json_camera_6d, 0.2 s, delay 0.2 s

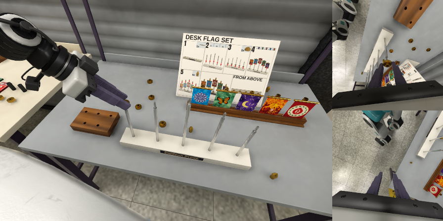R 425 164 147, 0 67 74, -8 -74 67, 38. L -129 -28 468, 53 38 76, -39 -68 62, 31. Base. Head 25 48. Camera 557, 0 -67 -74
{"right": {"position": [0.425, 0.164, 0.147], "rotation": [-0.997, 0.058, -0.058, -0.082, -0.741, 0.666], "gripper": 0.038}, "left": {"position": [-0.129, -0.028, 0.468], "rotation": [-0.755, 0.620, 0.214, -0.387, -0.684, 0.618], "gripper": 0.031}, "base": [0.000, 0.000, 0.000], "head": [0.436, 0.836]}

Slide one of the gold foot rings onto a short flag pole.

{"right": {"position": [0.425, 0.164, 0.147], "rotation": [-0.997, 0.058, -0.058, -0.082, -0.741, 0.666], "gripper": 0.038}, "left": {"position": [-0.129, -0.024, 0.472], "rotation": [-0.755, 0.620, 0.214, -0.387, -0.685, 0.618], "gripper": 0.001}, "base": [0.000, 0.000, 0.000], "head": [0.433, 0.835]}
